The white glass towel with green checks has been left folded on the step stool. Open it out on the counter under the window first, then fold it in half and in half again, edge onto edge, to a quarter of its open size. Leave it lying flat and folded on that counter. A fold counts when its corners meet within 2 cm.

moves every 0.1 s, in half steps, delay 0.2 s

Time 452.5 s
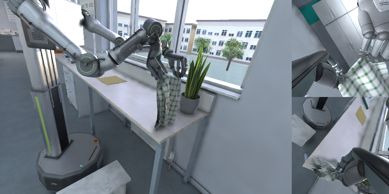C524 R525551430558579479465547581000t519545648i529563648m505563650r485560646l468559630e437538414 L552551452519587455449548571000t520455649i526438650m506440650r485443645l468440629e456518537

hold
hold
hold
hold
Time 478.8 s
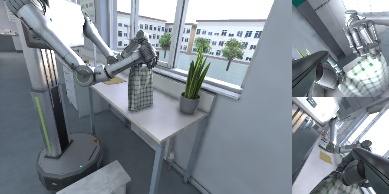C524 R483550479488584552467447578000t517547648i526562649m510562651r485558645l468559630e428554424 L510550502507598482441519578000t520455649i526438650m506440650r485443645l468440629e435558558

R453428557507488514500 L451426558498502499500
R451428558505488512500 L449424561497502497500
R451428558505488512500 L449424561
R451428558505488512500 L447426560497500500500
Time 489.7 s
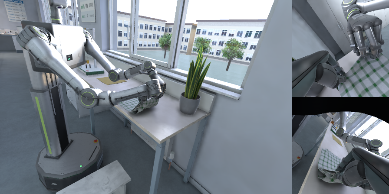C524 R502604458504593536460468586000t517547648i526562649m510562651r485558645l468559630e434581417 L529604481506598482441518579000t520455649i526438650m506440650r485443645l468440629e440585547

R526548472475492495500 L526550469495504493500
R525548474474492497500 L524550471495504493500
R523546475476492498500 L523548472495504493500
R519542477477492496500 L522544474497504495500
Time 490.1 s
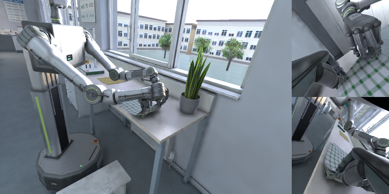C524 R507614452505597523455481587000t517547648i526562649m510562651r485558645l468559630e438576420 L534614475508598480444522580000t520455649i526438650m506440650r485443645l468440629e442582545

R518538479480492496500 L519538474495504496500
R518528479485494496500 L518530476495502496500
R516520477490496497500 L518520479
R513510482494496495500 L514510483497500495500
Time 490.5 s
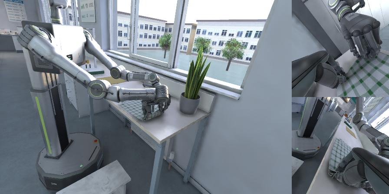C524 R512622447505599511450493586000t517547648i526562649m510562651r485557645l468559630e443571423 L538622470510597478447524581000t520455649i526438650m506440650r485443645l468440629e445577542

R509504486 L510502488
R504500493 L502500494
hold
hold
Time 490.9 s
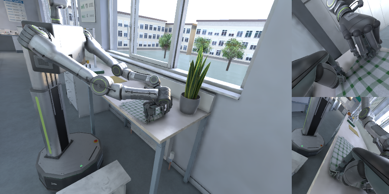C524 R515625443507599508448496585000t517547648i526562649m510562651r485557645l468559630e446565425 L542625466512596476448527581000t520455649i526438650m506440650r485443645l468440629e449570540

hold
R495496503500500500500
R495496503e507492504 Le506496499
Re507500501 L495494503e506506499
R496494502e506512499 Le504518501
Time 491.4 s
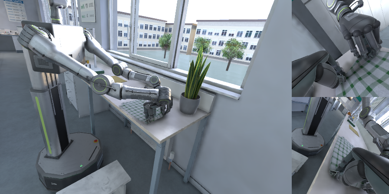C524 R515625443507599508448497585000t517547648i526562649m510562651r485557645l468559630e447564425 L542625466512596476448527581000t520455649i526438650m506440650r485443645l468440629e449569540

Re505520497 Le504526501
Re505528497 Le506532502
Re505530497 Le506534502
Re505530497 Le507534501
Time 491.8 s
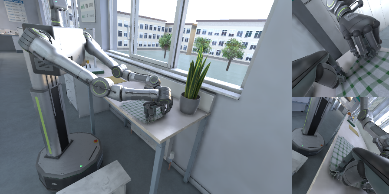C524 R515624443507599508448497585000t517547648i526562649m510562651r485557645l468559630e447568424 L542624466512596476448527581000t520455649i526438650m506440650r485443645l468440629e449574540

Re508528496 Le509532502
R496498502e508526499 Le510528501
Re508520499 L496498502e510522501
Re507512501 Le510514501
